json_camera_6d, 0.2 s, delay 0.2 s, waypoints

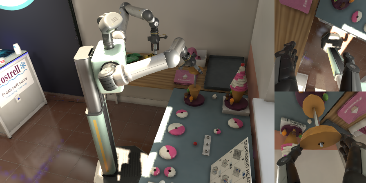R 435 -171 1679, 60 43 68, -39 -59 71, 102, tips 0 -56 145, 23 58 147, 0 64 147, -23 64 147. L 142 -303 1776, 9 83 55, -2 55 -83, 126, tips 0 76 145, 23 -74 147, 0 -74 147, -23 -74 147. Base. Camera 1902, -10 -83 -55
{"right": {"position": [0.435, -0.171, 1.679], "rotation": [-0.702, 0.687, 0.186, -0.389, -0.589, 0.709], "gripper": 0.102, "thumb": [0.000, -0.056, 0.145], "index": [0.023, 0.058, 0.147], "middle": [0.000, 0.064, 0.147], "ring": [-0.023, 0.064, 0.147]}, "left": {"position": [0.142, -0.303, 1.776], "rotation": [0.995, -0.066, -0.069, -0.021, 0.555, -0.832], "gripper": 0.126, "thumb": [0.000, 0.076, 0.145], "index": [0.023, -0.074, 0.147], "middle": [0.000, -0.074, 0.147], "ring": [-0.023, -0.074, 0.147]}, "base": [0.000, 0.000, 0.000]}

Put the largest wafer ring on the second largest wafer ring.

{"right": {"position": [0.438, -0.151, 1.693], "rotation": [-0.705, 0.683, 0.192, -0.381, -0.593, 0.710], "gripper": 0.087, "thumb": [0.000, -0.041, 0.146], "index": [0.023, 0.038, 0.149], "middle": [0.000, 0.065, 0.147], "ring": [-0.023, 0.065, 0.146]}, "left": {"position": [0.143, -0.302, 1.776], "rotation": [0.995, -0.068, -0.070, -0.020, 0.557, -0.830], "gripper": 0.126, "thumb": [0.000, 0.076, 0.145], "index": [0.023, -0.074, 0.147], "middle": [0.000, -0.074, 0.147], "ring": [-0.023, -0.074, 0.147]}, "base": [0.000, -0.001, -0.001]}
